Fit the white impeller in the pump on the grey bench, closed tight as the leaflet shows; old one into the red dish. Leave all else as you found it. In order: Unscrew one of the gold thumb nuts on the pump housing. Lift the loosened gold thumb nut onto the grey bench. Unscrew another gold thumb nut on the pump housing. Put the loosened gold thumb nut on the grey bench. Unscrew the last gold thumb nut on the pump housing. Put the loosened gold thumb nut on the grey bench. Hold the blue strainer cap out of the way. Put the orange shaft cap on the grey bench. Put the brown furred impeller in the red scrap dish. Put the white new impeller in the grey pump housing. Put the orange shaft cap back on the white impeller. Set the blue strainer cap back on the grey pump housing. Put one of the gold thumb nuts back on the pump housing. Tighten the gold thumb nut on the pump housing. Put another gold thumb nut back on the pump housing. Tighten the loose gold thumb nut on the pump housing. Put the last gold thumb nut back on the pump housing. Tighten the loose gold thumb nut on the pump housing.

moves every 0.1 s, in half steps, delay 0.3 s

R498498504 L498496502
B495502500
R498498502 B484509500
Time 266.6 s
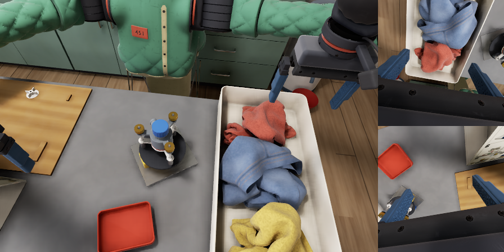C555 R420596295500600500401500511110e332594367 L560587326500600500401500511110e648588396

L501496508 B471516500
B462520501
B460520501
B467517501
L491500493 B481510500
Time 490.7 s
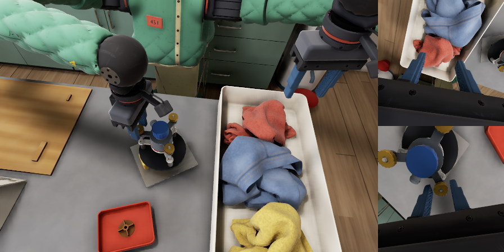C555 R474625331500600500478500402033e360560387 L562587331500600501400500494056e652579405

R498496502500392500500e502538482
R498500502500392500500
R500498504500394500500e504536482
R500498504500406500500
R500496502498420500500
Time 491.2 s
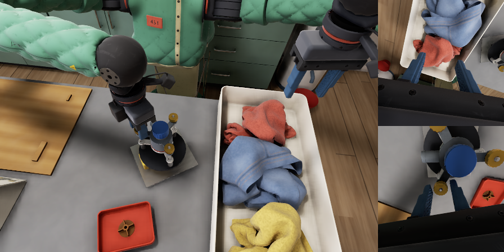C555 R474625331500600500568500427033e358570383 L562587331500600501400500494056e652579405

R498498502500440500500e505524488
R498498502500460500500
R498496502500482500500
hold
hold
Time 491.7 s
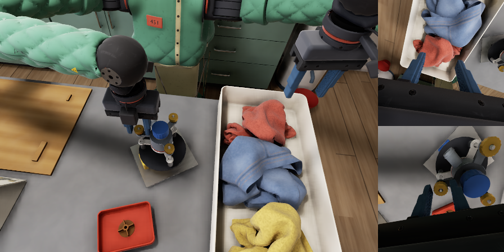C555 R474625331500600500600500496033e357576381 L562587331500600501400500494056e652579405

R500498502500500500467
hold
hold
hold
R498498504498514500500
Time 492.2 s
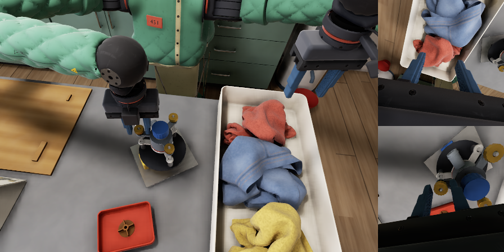C555 R474625331500600500600500505024e358577381 L562587331500600501400500494056e652579405

R498498504498552500500e504492500
R498498504500590500500
R498498504500608500500e510474505
R500498502500612500500
R500498502500610500500e512470505
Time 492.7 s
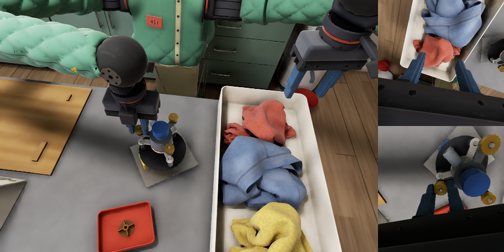C555 R474625331500600500598500481022e358576381 L562587331500600501400500494056e652579405

R500498502500610500500
R500498502500608500500e514468505
R500498502498610500500
R500498502498608500500e515468507
R500498502500608500500
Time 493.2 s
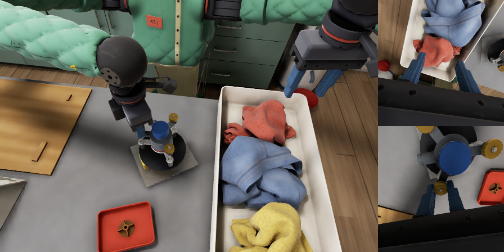C555 R473625331500600500538500407022e359567384 L562587331500600501400500494056e652579405

R500498502500610500500e517466508
R500498500498612500500
R500498500498612500500e521460510
R500498500498608500500
R500498500498612500500e525460510
